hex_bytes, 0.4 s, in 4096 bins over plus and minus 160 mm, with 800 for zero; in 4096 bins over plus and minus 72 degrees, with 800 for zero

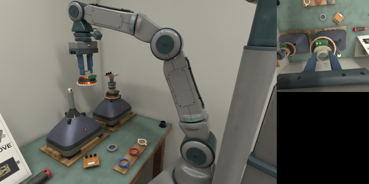R -218 143 659, 0 100 0, -50 0 -87, 33. Camera 1247, 1 33 94, 100 -2 0

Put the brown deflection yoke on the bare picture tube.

6E39A37FE800800807CB6
